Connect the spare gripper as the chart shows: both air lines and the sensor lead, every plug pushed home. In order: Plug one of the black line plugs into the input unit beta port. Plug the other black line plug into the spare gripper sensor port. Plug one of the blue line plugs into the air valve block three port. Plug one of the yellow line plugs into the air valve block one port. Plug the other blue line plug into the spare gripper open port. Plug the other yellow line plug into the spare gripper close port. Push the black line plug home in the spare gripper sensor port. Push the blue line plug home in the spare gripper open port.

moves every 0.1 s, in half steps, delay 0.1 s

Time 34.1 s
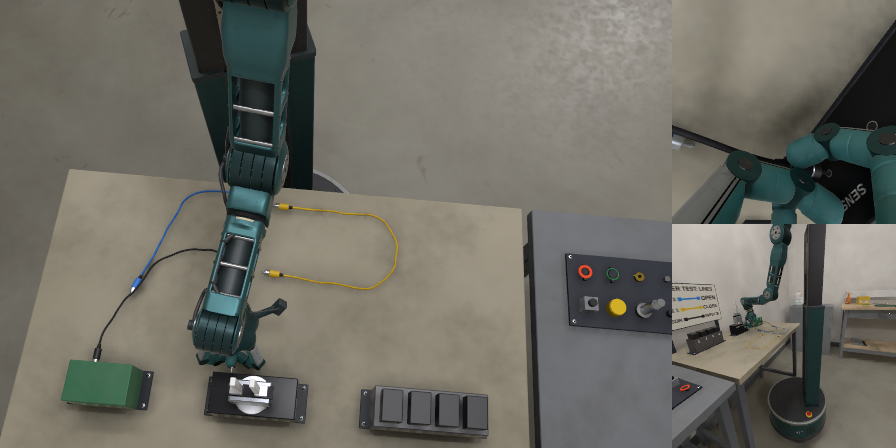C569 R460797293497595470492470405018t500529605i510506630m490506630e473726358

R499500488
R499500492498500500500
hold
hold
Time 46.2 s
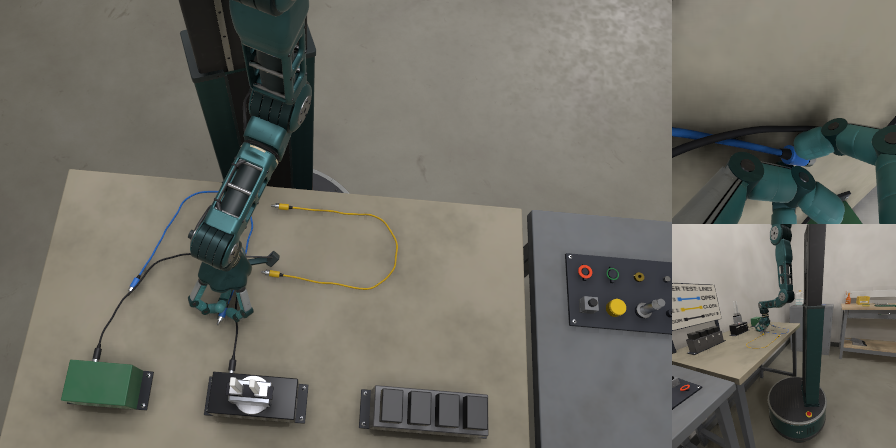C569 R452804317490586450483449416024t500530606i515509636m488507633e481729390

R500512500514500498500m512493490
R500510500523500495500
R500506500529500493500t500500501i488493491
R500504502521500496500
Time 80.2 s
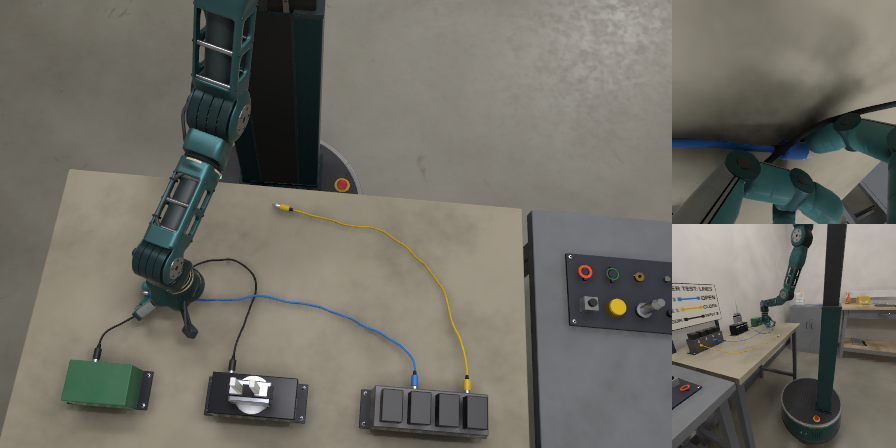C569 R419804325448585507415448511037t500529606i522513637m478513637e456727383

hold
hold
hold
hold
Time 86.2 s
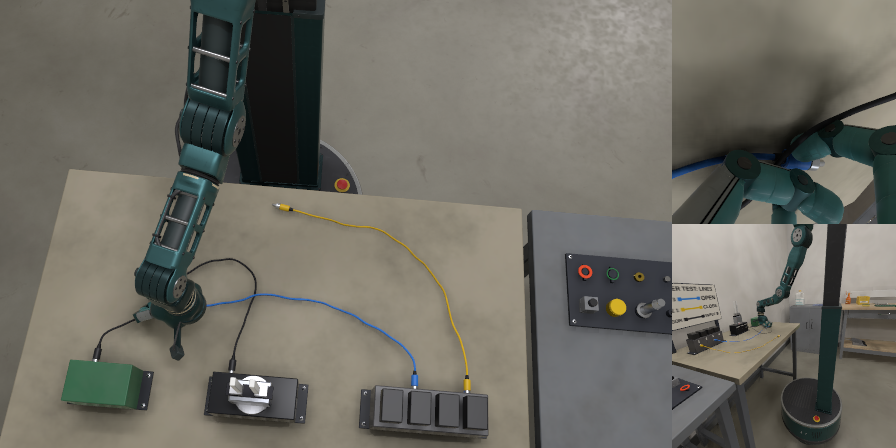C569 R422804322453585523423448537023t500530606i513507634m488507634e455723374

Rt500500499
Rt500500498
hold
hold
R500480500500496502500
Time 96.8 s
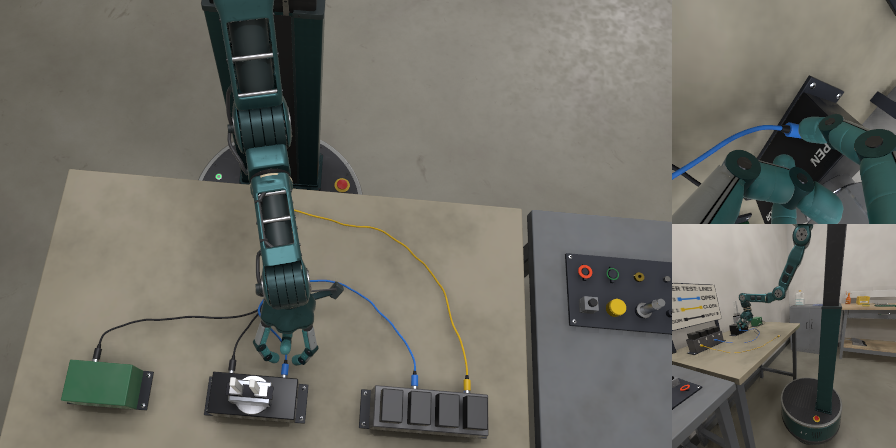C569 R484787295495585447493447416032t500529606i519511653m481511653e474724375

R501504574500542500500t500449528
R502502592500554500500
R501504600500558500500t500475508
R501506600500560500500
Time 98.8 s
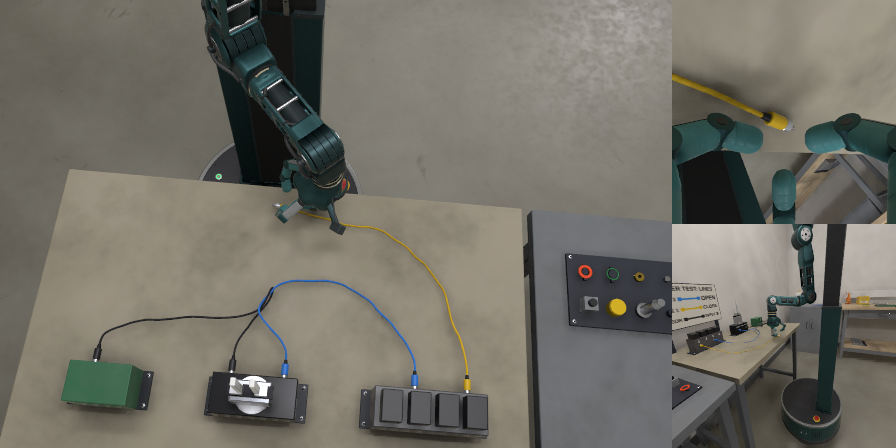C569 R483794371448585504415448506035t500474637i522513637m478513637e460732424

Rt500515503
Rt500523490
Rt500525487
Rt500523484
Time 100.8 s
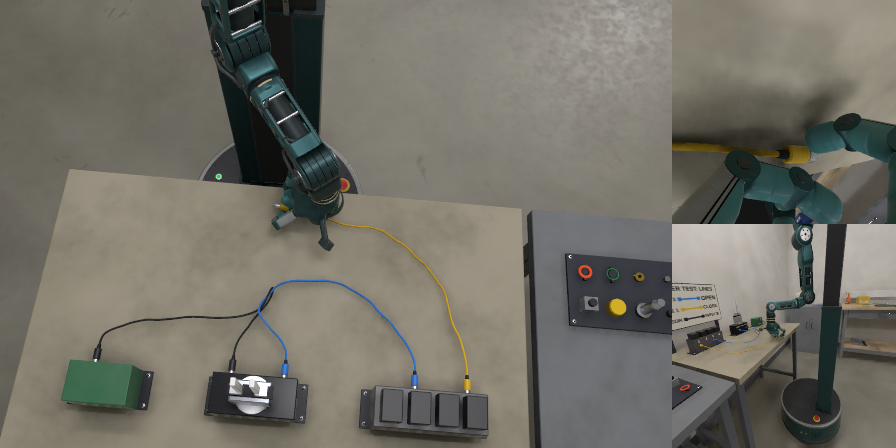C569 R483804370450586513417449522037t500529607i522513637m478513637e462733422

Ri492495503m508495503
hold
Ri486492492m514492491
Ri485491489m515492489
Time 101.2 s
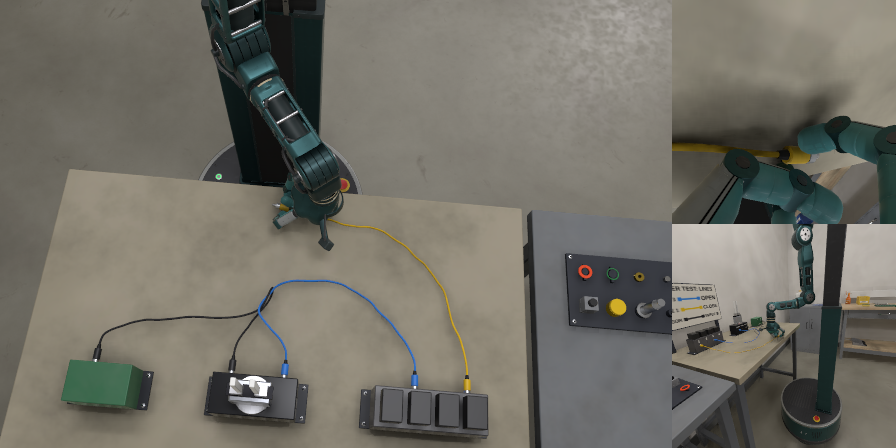C569 R483804370450586513417449522028t500529607i516510640m484509639e462733422

Ri486492488m514492488
Ri486492488m514492488
hold
hold
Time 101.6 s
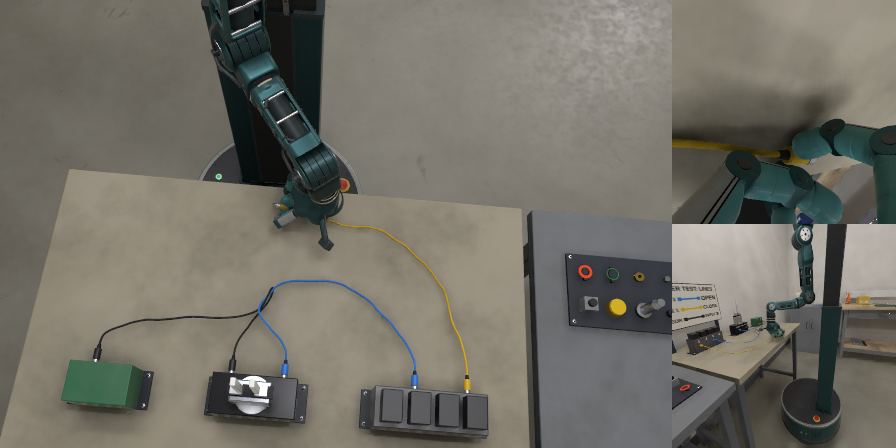C569 R483804370450586513417449522024t500529607i514508636m487508635e462733422

Rt500500498
hold
hold
R500508500499500494500
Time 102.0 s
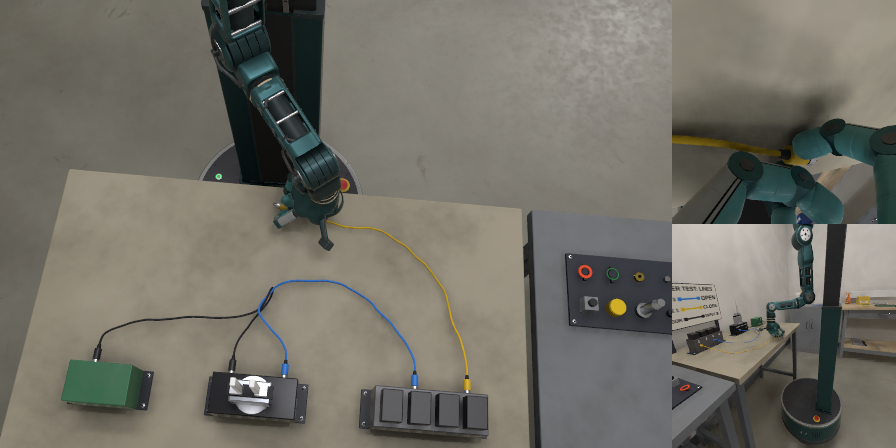C569 R483804370450586513417449522024t500529605i514508636m487507635e462733422

R500514500497500486500
R500510500494500477500
R502508500493500473500t500500501
R502506500495500481500t500500502i488493492
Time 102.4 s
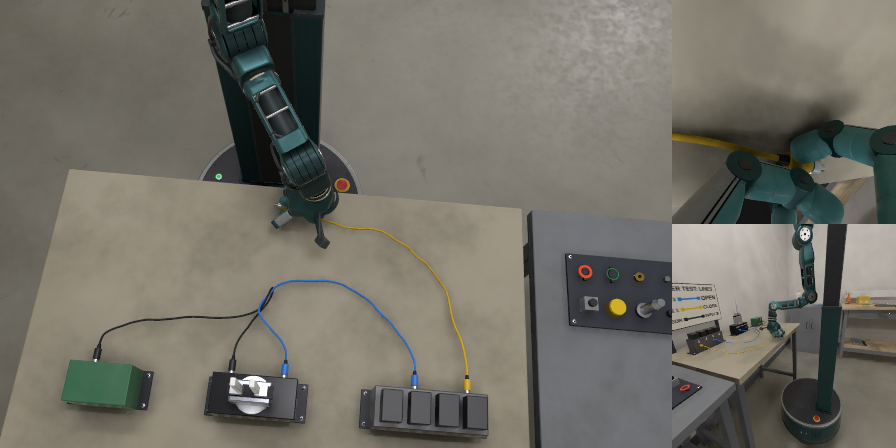C569 R483805370462592510411460523021t500529605i513507633m489507633e461732425

hold
R502504500
Rt500500498
R502500500500500502500i488493493
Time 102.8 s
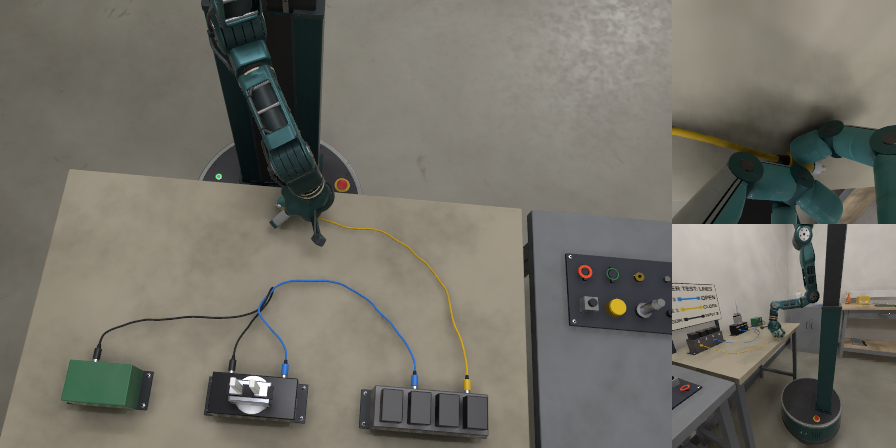C569 R483805370467594508409466524021t500529607i512507633m489506632e461732429

R501482496502498508500
R503460487504490516500
R508446463505474519500
R513444441503458520500
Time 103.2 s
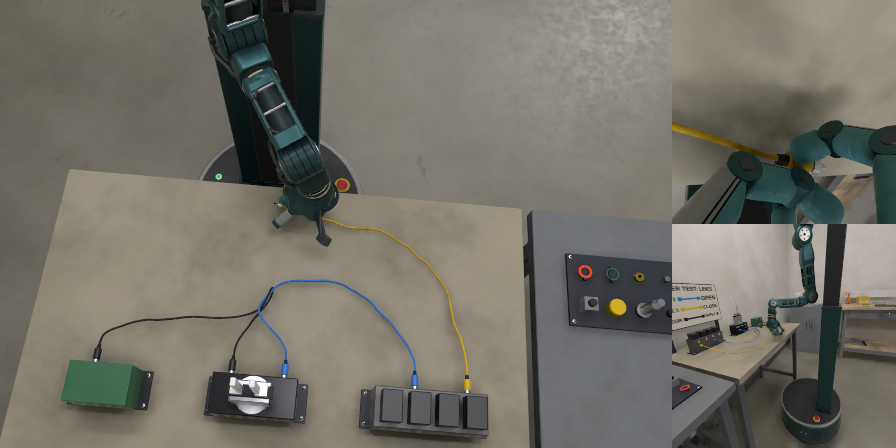C569 R483800368459591508411459518021t500529605i512507633m489507633e461732427

R515452426500450518500
R512462421501446514500
R504470415500446510500
R497474410499446506500
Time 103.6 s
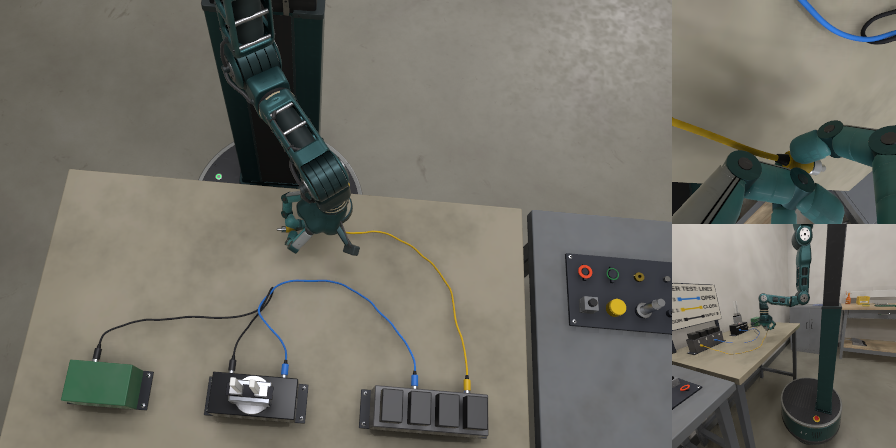C569 R486790351449585490416448483021t500529605i512507633m489507633e467733413

R487478404499446502500
R478484400499446502500
R474488399500446500500
R474494401501446498500
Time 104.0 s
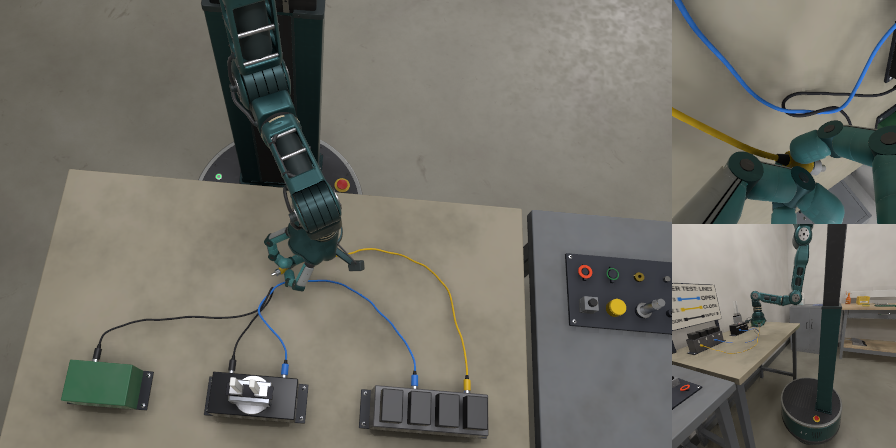C569 R482785329456584469431446452021t500529605i512507633m489507633e472733402

R476504409501446498500
R477512419503444497500
R478524433505444497500
R479534445507446496500
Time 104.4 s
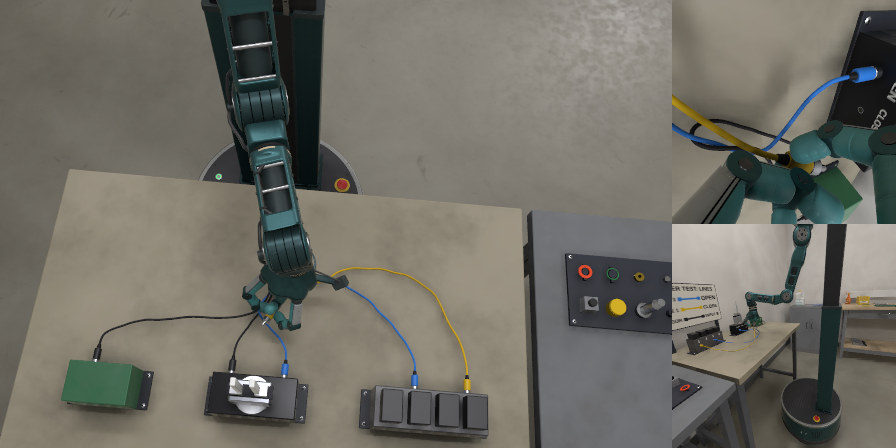C569 R477787310474586457455449426021t500529605i512507633m489507633e472730388

R479542456510446498500
R483544465510450498500
R489536478508462498500
R493524487506476499500
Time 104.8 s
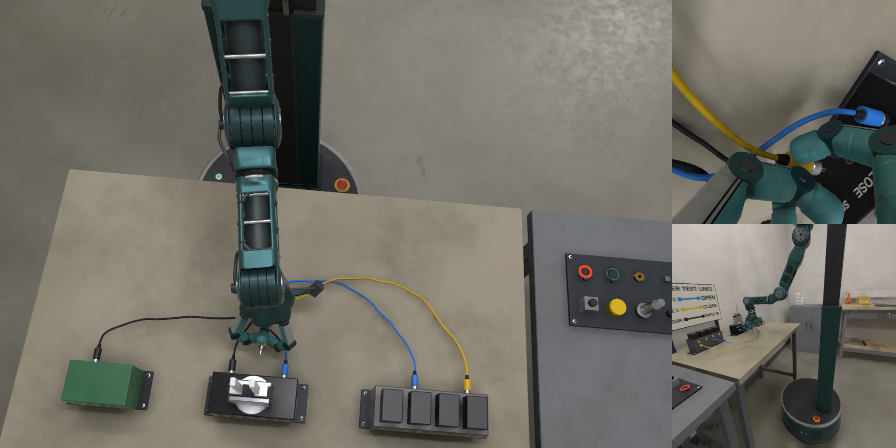C569 R473796301493590456486456411021t500529605i512507633m489507633e470725376

R497510495502488500500
hold
hold
hold
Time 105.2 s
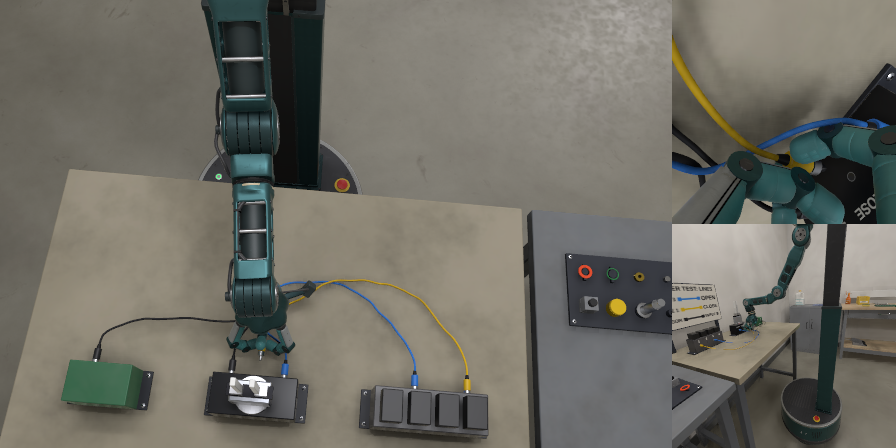C569 R473799300497590457493457410021t500529605i512507633m489507633e470723372

hold
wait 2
R497496488508500500500
R496490476516498500500
R494486468514498499500
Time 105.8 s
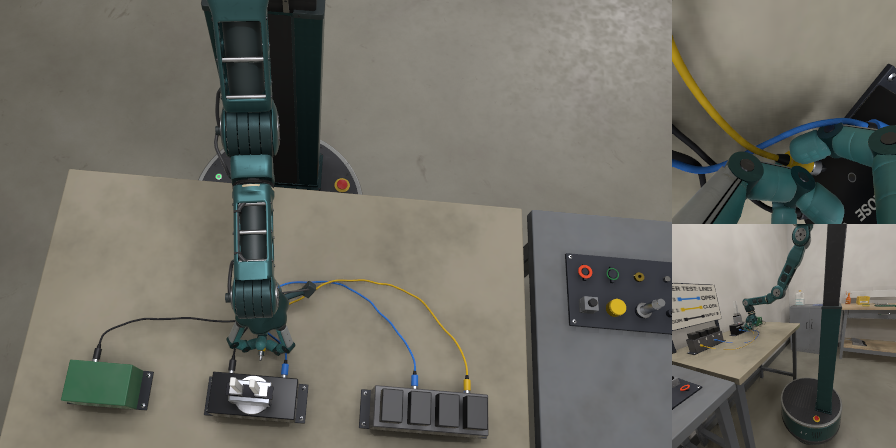C569 R472798299497591459493459409021t500529605i512507633m489507633e470722370

R494490468512500499500
R497494478
R499496488
R500500492
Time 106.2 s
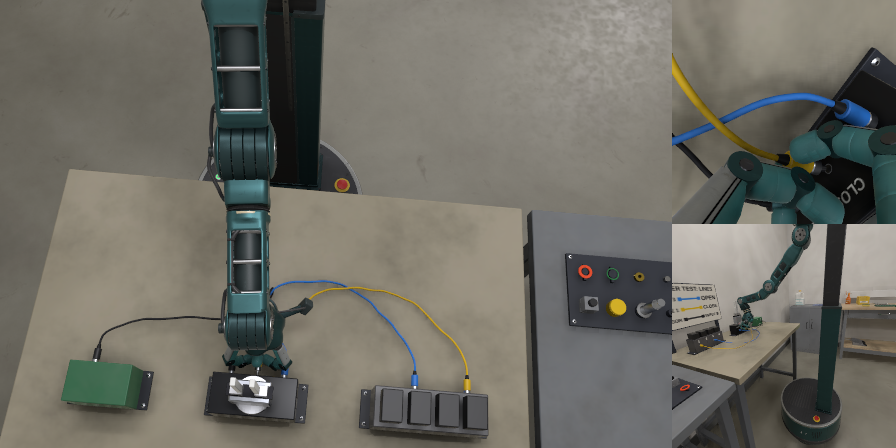C569 R472796293497595468493468406021t500529605i512507633m489507633e470712357

R502498489
R500498490
R499498488
hold
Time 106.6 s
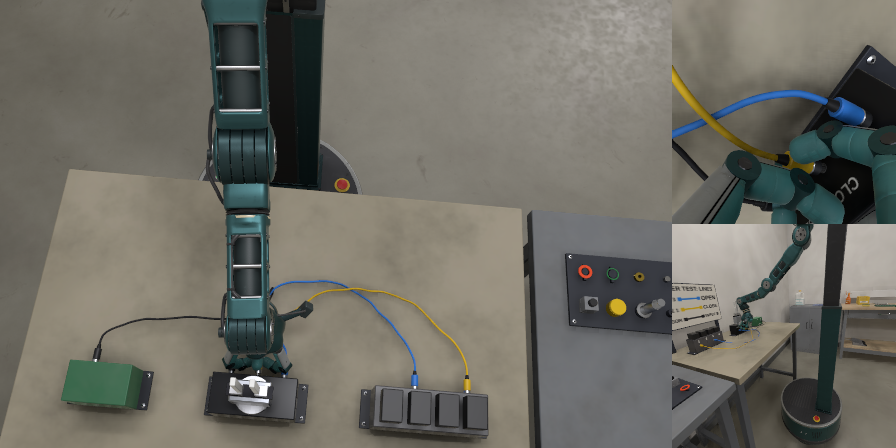C569 R472796292497595468493468406021t500529605i512507633m489507633e470710353

hold
hold
R500496490
R501496487
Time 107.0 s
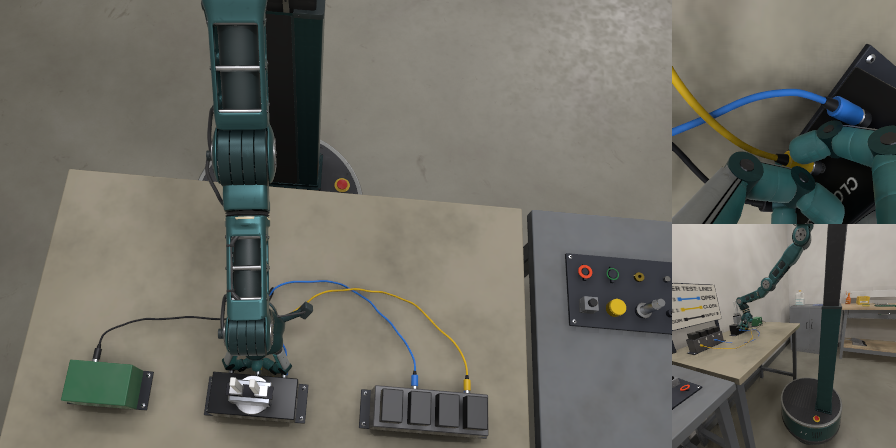C569 R472796291497595468493468406021t500529605i512507633m489506633e470709353

R500496484
R499496480
R498494476
R500494473496500499500
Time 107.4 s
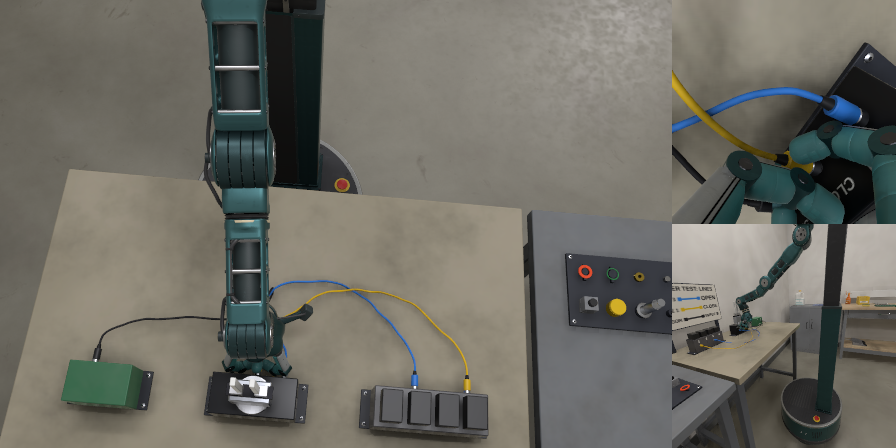C569 R472796290497595468493468405021t500529605i512507633m489506633e470706350

R499496478494500499500
R500496473490500500500t500500502
R499496469t500499498
R501504494500500500500
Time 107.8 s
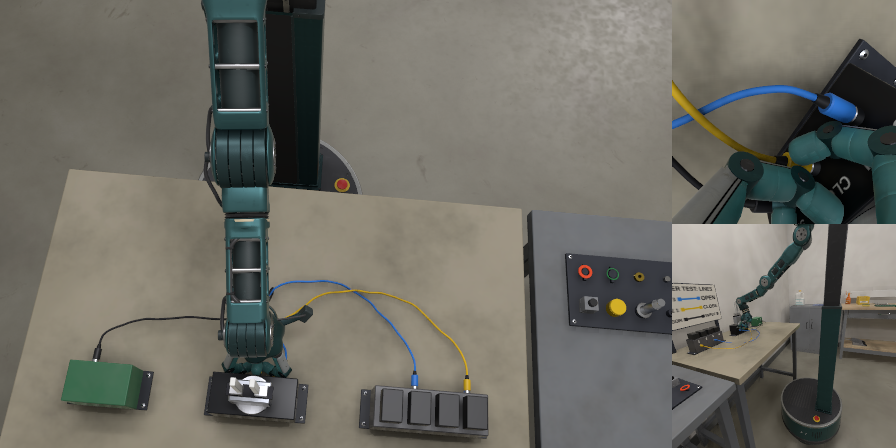C569 R471796289497594465493465406020t500529605i512507632m489506632e470706350

R499502496502500500500t500498497
Rt500500498
Rt500501501
hold
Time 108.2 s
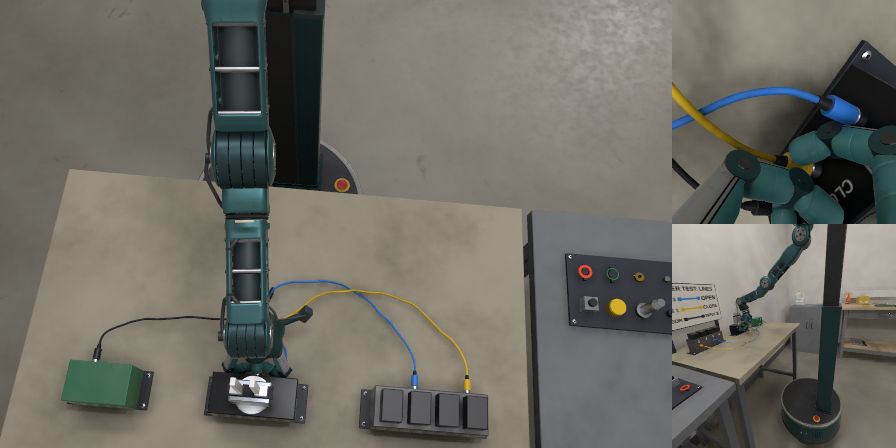C569 R471797289497594466493466406019t500528602i512507632m489506632e470707351

R500500492
hold
R499502496
R500500502
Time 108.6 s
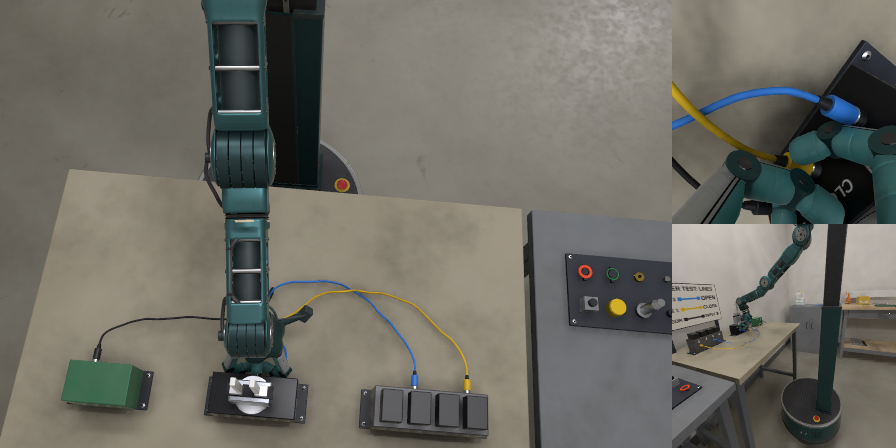C569 R472797289497594466493466406020t500529604i512507632m489506632e470706350

R501500506
hold
hold
hold
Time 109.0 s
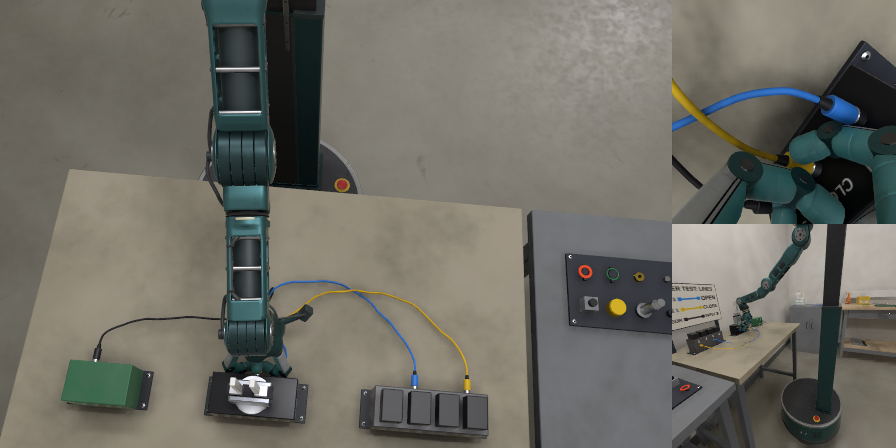C569 R472797290497594466493466406021t500529603i512507633m489507633e470709353

hold
Rt500500502i507504503m493504504
Ri516509509m484509509
Rt500501503i513508509m485508509
Ri509505507m489507507
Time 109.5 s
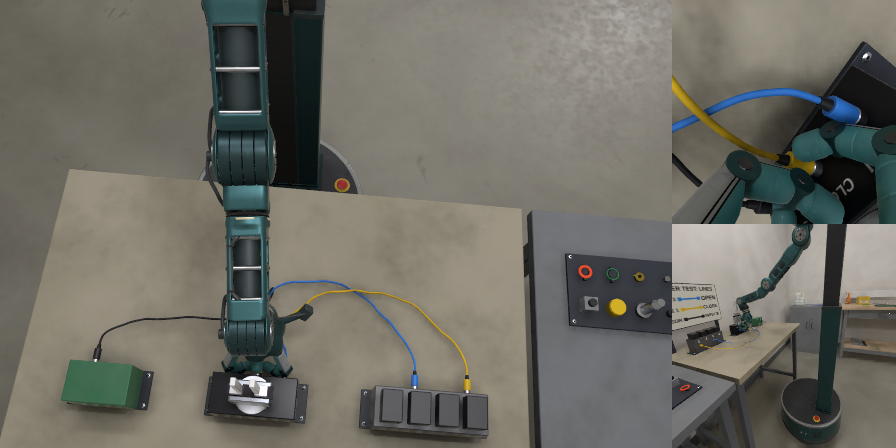C569 R472797290497594466493466406026t500529605i515509635m485509635e470709353

Ri506503506m492505506
Rt500500498i503502505m495503505
Rt500499498i501500505m498501505
Ri500500504m501500504
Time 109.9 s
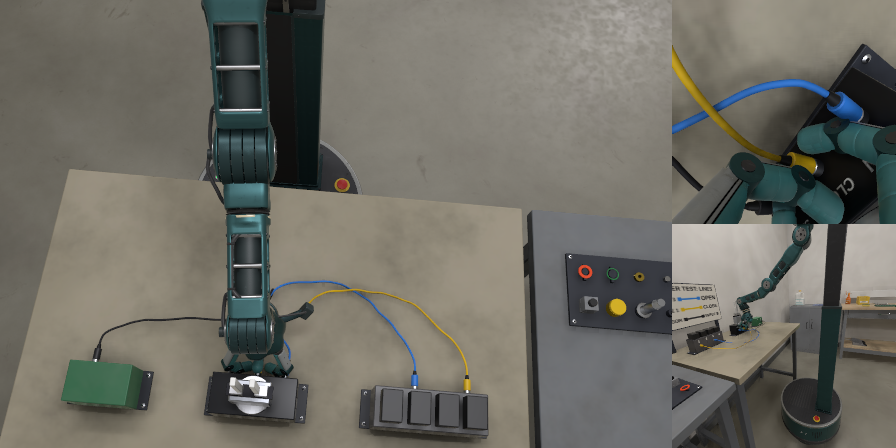C569 R472796291497594466493466406030t500530606i517510641m482510640e470710354

Ri501501505m501499504
Ri504502505m500500504
Rt500500501i508505506m497502505
Ri514508506m491505506
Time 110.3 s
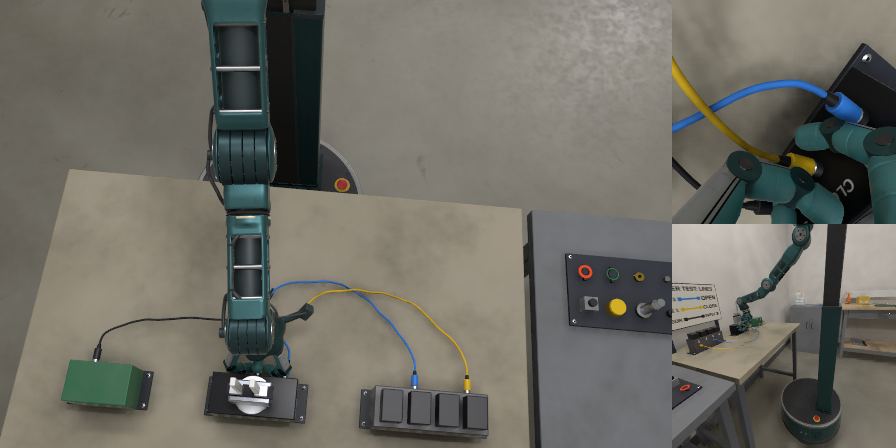C569 R472797290497594466493466406028t500529605i516509645m484509645e470710354

Rt500501502i517510505m486508506
R499494504492500500500i515509502m483510504
R499482513484500500500i513507500m486508502
R499474521480500501500i510506499m488507500
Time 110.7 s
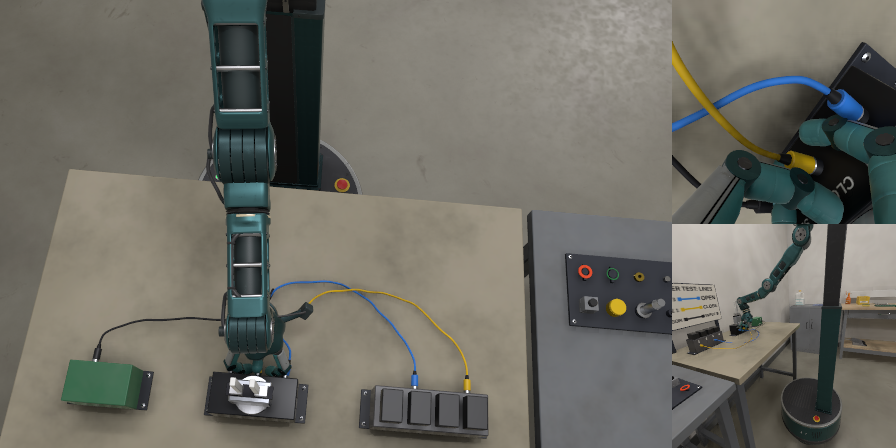C569 R472796291497593464494463407033t500530607i521512648m481511648e470713357

R498472525480502503500i504502497m492505497
R498466527480502501500i494496501m504497500
R499474521484500500500i492495503m509495503
R500488510i492495503m508495503
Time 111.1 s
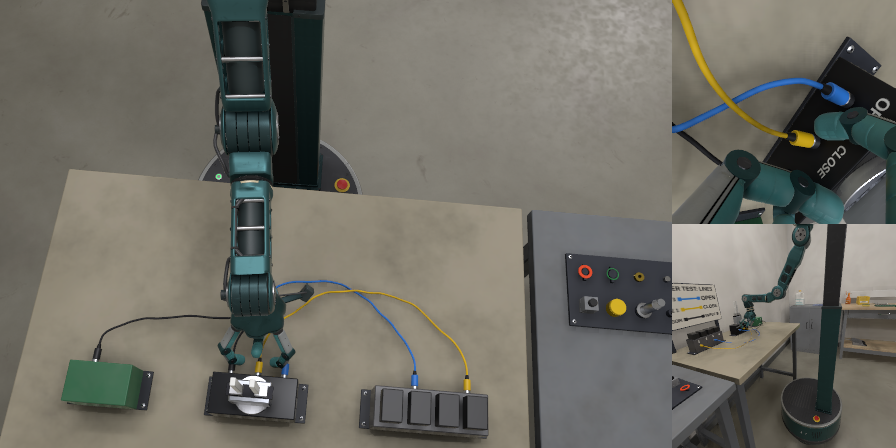C569 R472789295496587450493450414049t500530607i529517647m470518648e469724374

Ri492495503m508495503
Ri495497502
Rt500496504i497498499m504498498
R501492512t500471522i507504488m494503487
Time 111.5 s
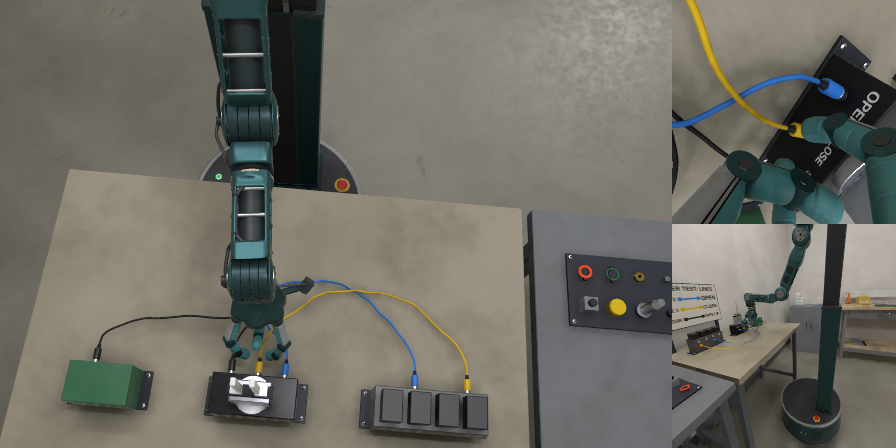C569 R472788296496585447494447415035t500530607i520512651m479512652e469726378

R501482529t500443530i512507489m490506487
R504474552498500500500t500442530i514508496m486508496
R508470574t500463517m489506503
R506478587496500501500t500480507
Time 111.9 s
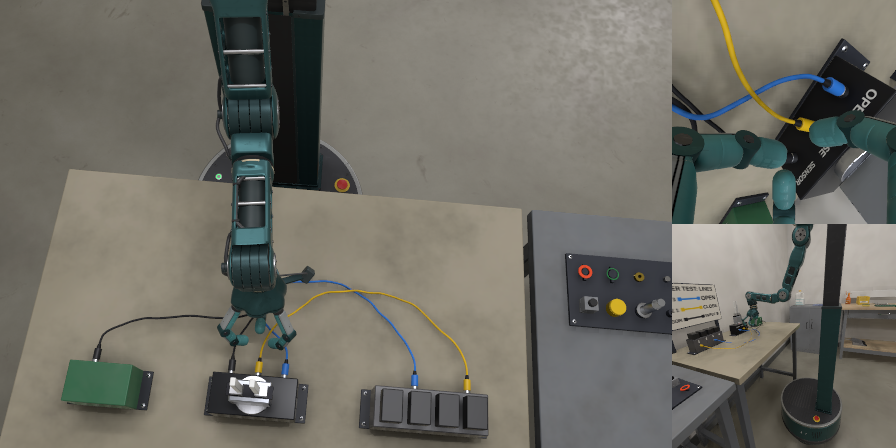C569 R472784303496585447494447416038t500482637i528516642m473516641e469729384

R507490591494500501500t500491504
R507496591494500501500t500494502i501501501
R505496589494500501500
R505498571494500501500
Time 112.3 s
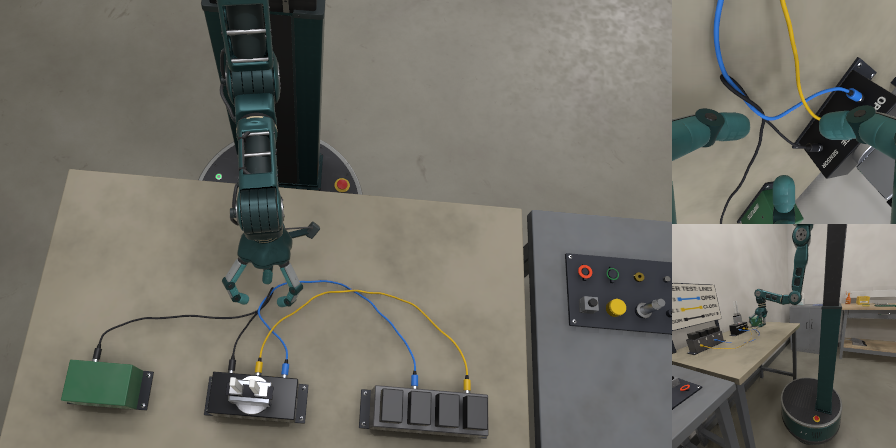C569 R474781322496583444494444418059t500462645i533519644m467519645e468733405

R503498547
R502500524
R500502508500500498500
hold
